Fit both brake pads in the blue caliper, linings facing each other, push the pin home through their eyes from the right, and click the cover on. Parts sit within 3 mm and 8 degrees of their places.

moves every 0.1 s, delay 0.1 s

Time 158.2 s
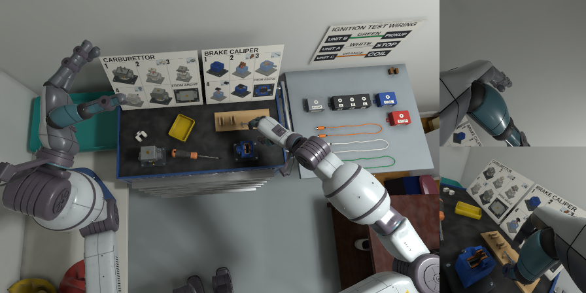C575 R536746327471593520443466575019t522530653i523586654m509554593e642704211 L445615315581483557555487418119t521514652i530370654m506370654e400735250

R506507513489513510500e498501506
R507508513488513510500e499500506
R507508513488513510500e498499506
R507509513488513509500
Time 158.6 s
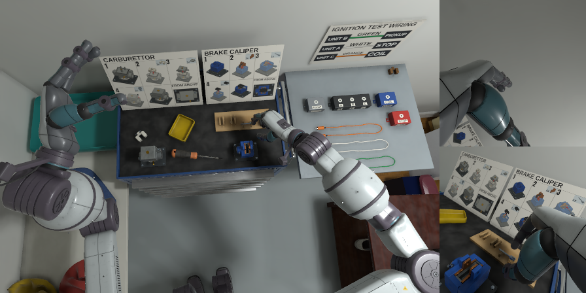C575 R538749332460591511463473589019t522530653i523586654m509554593e641704213 L445615315581483557555487418119t521514652i530370654m506370654e400735250

R507509513489514509500
R507509513489514510500
R507510512489513510500
R506509511489512509500
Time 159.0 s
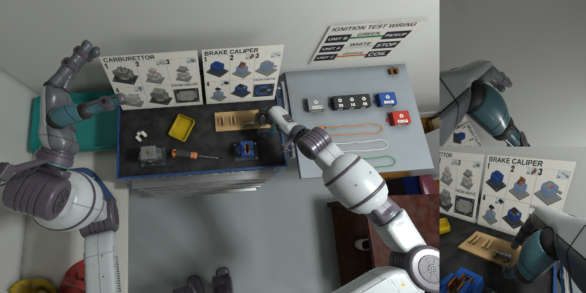C575 R541753337449586505484485598019t522530653i523586654m509554593e640703216 L445615315581483557555487418119t521514652i530370654m506370654e400735250

R505508510490511508500
R504506508492509506500
R503504506495507504500
R502502503498504502500
